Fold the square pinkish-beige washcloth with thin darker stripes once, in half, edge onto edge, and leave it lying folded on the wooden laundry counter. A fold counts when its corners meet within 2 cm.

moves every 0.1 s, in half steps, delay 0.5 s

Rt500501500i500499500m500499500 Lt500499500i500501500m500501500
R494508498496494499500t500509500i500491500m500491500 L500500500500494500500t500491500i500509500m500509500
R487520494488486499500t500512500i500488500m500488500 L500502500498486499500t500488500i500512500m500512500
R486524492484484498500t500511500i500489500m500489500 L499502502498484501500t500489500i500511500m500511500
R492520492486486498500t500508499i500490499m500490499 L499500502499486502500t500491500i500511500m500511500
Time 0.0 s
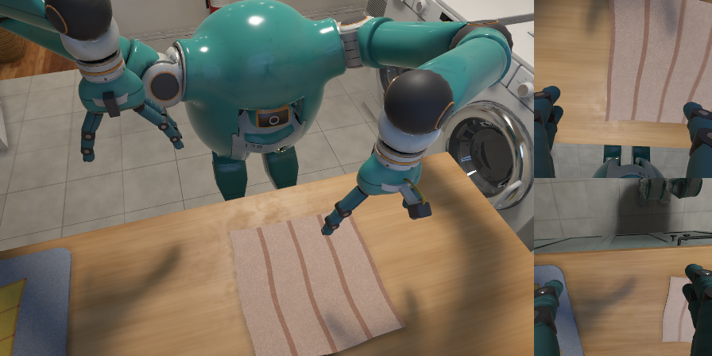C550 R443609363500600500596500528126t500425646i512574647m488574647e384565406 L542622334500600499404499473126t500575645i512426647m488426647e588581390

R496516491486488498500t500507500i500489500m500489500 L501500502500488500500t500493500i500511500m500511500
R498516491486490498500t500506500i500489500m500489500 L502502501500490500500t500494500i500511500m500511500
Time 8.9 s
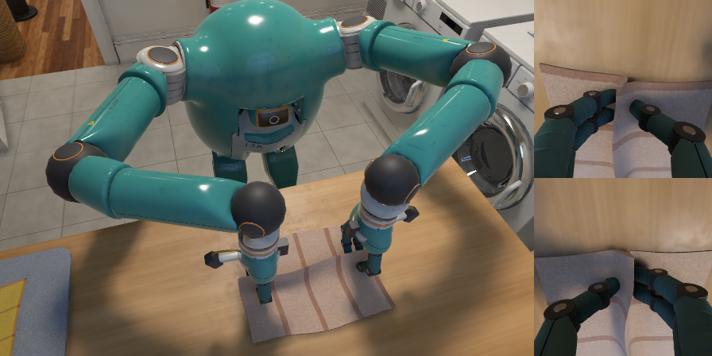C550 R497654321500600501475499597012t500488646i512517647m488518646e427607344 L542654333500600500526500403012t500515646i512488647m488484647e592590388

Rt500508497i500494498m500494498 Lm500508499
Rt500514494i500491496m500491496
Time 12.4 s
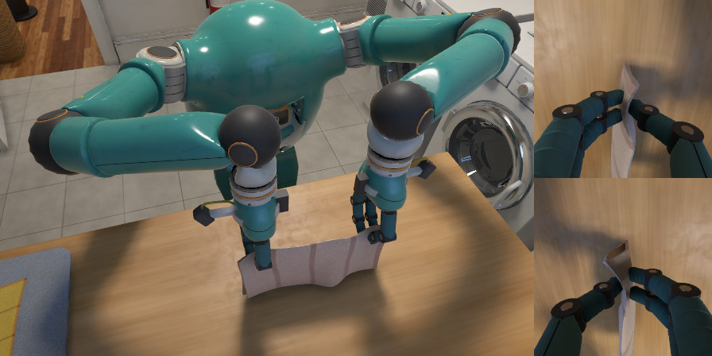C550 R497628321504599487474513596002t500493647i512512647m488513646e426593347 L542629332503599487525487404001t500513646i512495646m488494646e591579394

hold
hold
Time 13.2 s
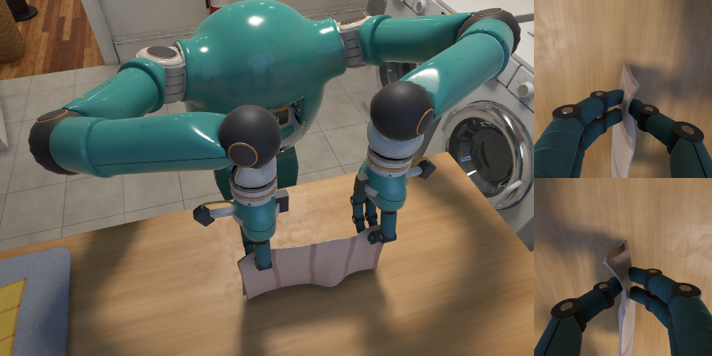C550 R497628321504599487474513596002t500493647i512512647m488513646e426593347 L542629332503599488525487404001t500513646i512495646m488494646e591579394

R493508527490500497500 L492508529490500497500
R487514542485500496500 L488516544485498496500
R486522554481500495500 L488522553481498495500e527482532
R485528558479500494500 L485530556479500494500
R486534554479500494500 L486534554479500494500
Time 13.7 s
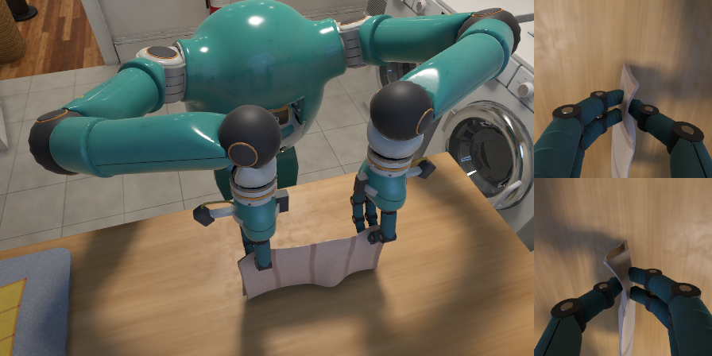C550 R497628321504599487474513596002t500493647i512512647m488513646e426593347 L542629332503599487525487404001t500513646i512495646m488494646e592578394

R487540550479500494500 L487540550479500494500
R488544546479500494500 L488542546479500494500i500509496
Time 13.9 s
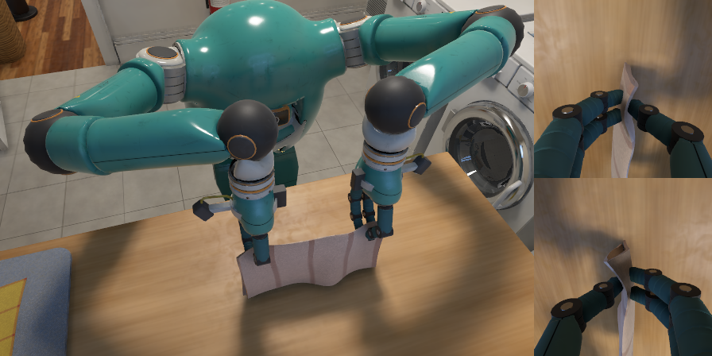C550 R496629324504598483475517595002t500493647i512511647m488513646e423593348 L542630335504599483525483405001t500513646i512495646m488494646e594578396

R489546543481500495500 L489544543479500494500
R490544539483500495500t500516492i500490496 L490546539481500495500t500486494m500508497
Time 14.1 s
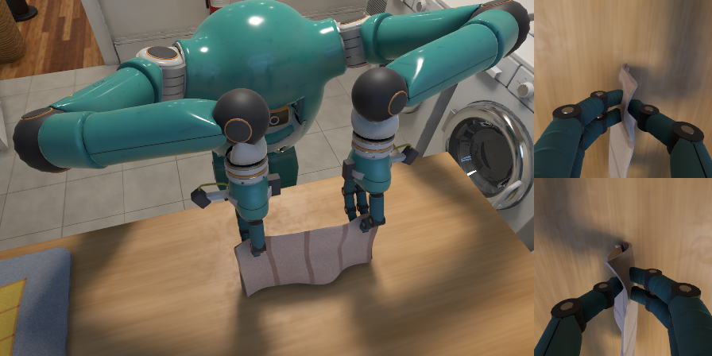C550 R495632330506597476475525594002t500493647i512511647m488513646e418594349 L540632341506597476525475406001t500513646i512495646m488494646e597576399

R494536530486500496500t500507495i500496498m500497498 L493538527487500494500t500493496i500501498m500501498
R497528520490498497500t500491498i500508500m500508500 L495528519491500495500t500506498i500487500m500488500
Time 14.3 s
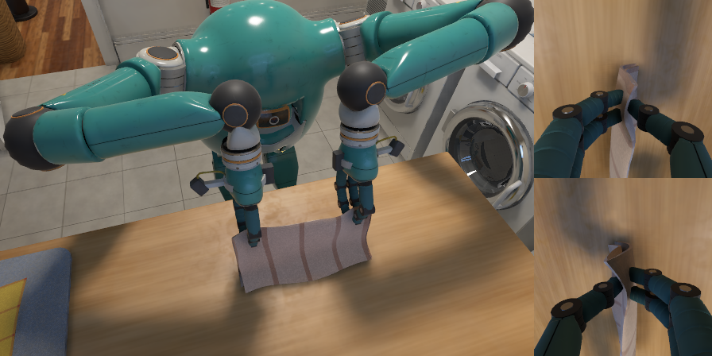C550 R493635336508594467476534591002t500492647i512511647m488512646e415595350 L539636347509594468524467409001t500513646i512495646m488494646e599575402

R497514510494500498500t500480499i500516501m500515501 L497514510494500498500t500515500i500480501m500479501
R499504502498500499500t500479499i500518500m500516501 Lt500517500i500478501m500478501
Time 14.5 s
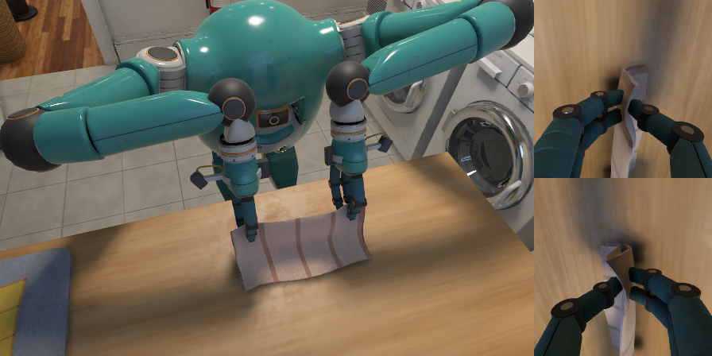C550 R492640340510591459477542588002t500492647i512511646m488512646e412596350 L537640352511591460523459412001t500513646i512495646m488494646e599575402

R500500500t500484500i500513500 Lt500512501m500485501
Rt500494500i500506500m500505500 Li500493500m500493500
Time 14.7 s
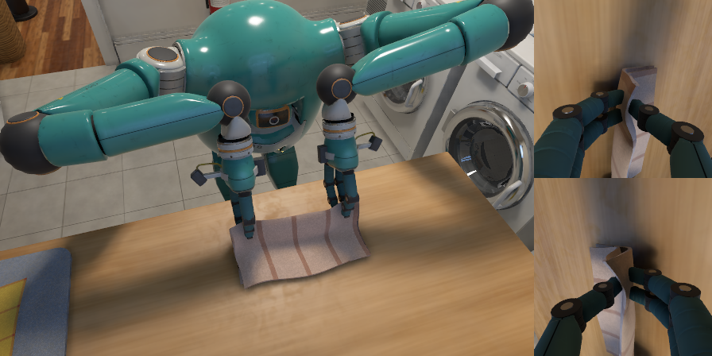C550 R491645345512587453478549584002t500492647i512511646m488512646e412598350 L536645356512587453523451416001t500513646i512495646m488495646e599575402

Lm500498500
hold
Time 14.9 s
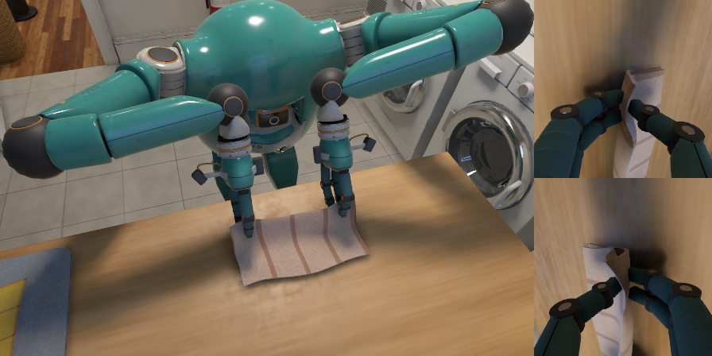C550 R490648346513586450478552583003t500491647i512511646m488512646e412599350 L536648358514586450522448417002t500513646i512494646m488494645e598576400

hold
R513500512515500504500i500499500e516490496 L488502505515498504500e494494498
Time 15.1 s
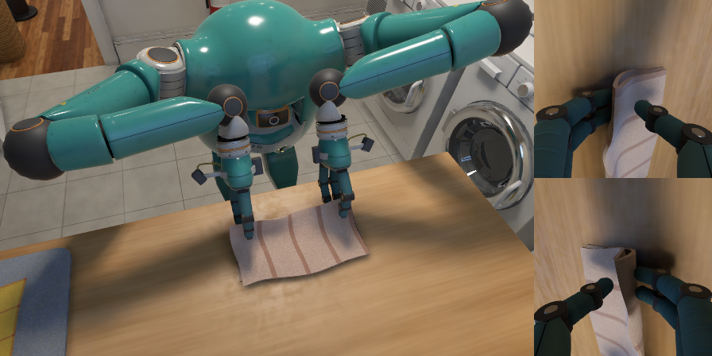C550 R490649347514585448478553582029t500477646i512523647m488523646e413599349 L536649359514585448522447418028t500524645i512479647m488478646e597576400

R527502524529500508500 L476504512529498508500
R536504535533500507500 L468506518533500509500
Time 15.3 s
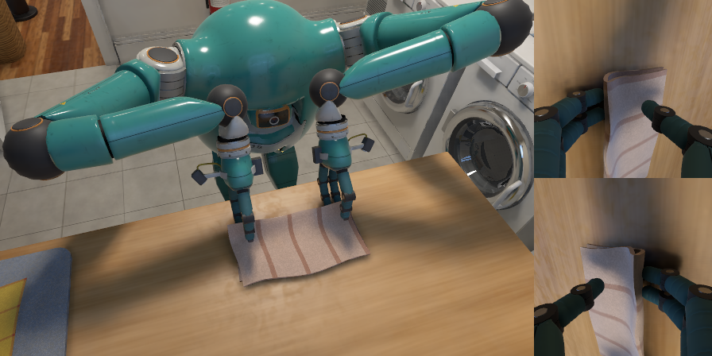C550 R490649347514585449478553582041t500471646i512528647m488528646e412599349 L536649359514585449522447418040t500529646i512472647m488472647e597576400

R534508542535500507500 L467508522534500511500
R524510542535500509500 L471510525534500511500
R515510537533500509500 L478510527533500509500
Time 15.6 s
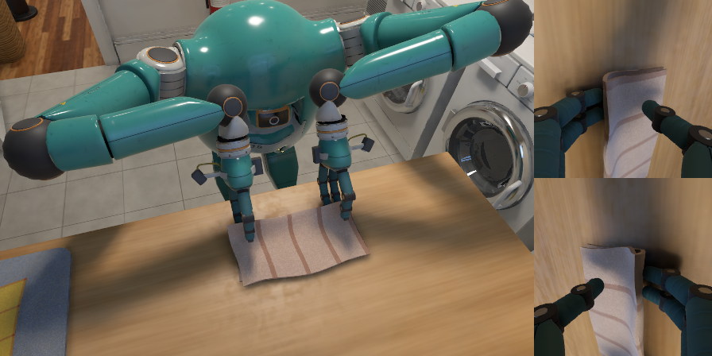C550 R490649347514585449478553582041t500471646i512529647m488528646e412599349 L536649359514585449522447418040t500529646i512472647m488472647e597576400

R507510529533500509500 L486508523533500509500
R499508520531500508500 L493508519530500510500
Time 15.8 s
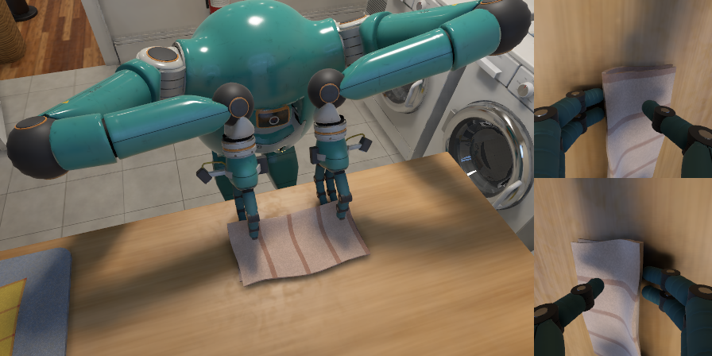C550 R493649350511590458477543587040t500471646i512528647m488528646e416598348 L533649360512590458524456413040t500529646i512472647m488472647e596575399

R493504512521500506500 L498504516521500508500
R487494509t500496500i500504500m500504500 L503494513508500502500t500504500i500496500m500496500e507496506
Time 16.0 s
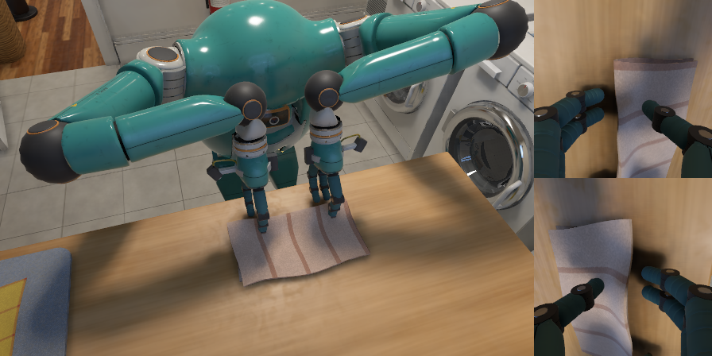C550 R496650354509594467476534591040t500471646i512528647m488528646e421599347 L530650362509594467525466409040t500529646i512472647m488472647e595577397

R480470505498500499500t500488500i500513500m500512500 L507470512499500498500t500512500i500487500m500488500e506474518
R473444501492500498500t500480500i500521500m500520500 L511444511492500498500t500520500i500479500m500480500
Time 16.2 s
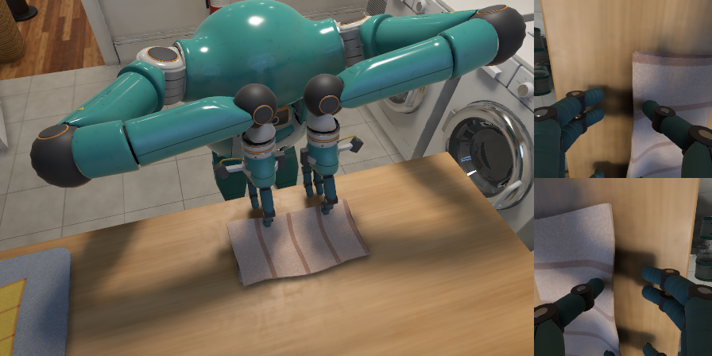C550 R498651359505598483475518595040t500471646i512528647m488528646e425600346 L527652366505598483526482405040t500529646i512472647m488472647e594579396

R469422494488500497500t500479500i500522500m500522500 L517422507488500497500t500521500i500479500m500478500
R468406487488500497500e466446526 L522408502488500497500
